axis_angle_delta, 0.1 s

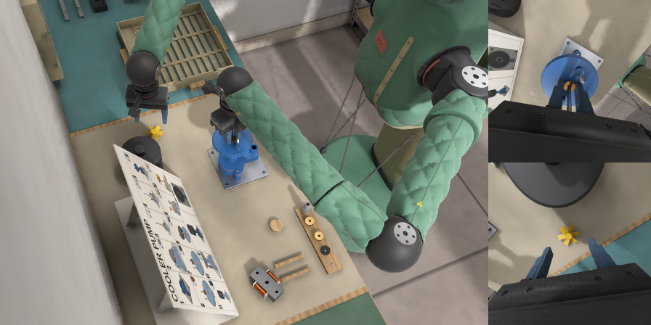R 871 -56 74, 0 0 -100, 92 -38 0, 68. L 689 125 148, 0 0 -100, -95 -30 0, 21. Base. Camera 987 878 1306, -22 -49 -85, -94 34 5

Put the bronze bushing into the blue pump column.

right position: 0.0 0.0 0.0
left position: 0.0 0.0 -0.3; rotation: 0.53 0.80 -0.28 0.1; gripper: 3.6
base: 0.0 0.0 0.0
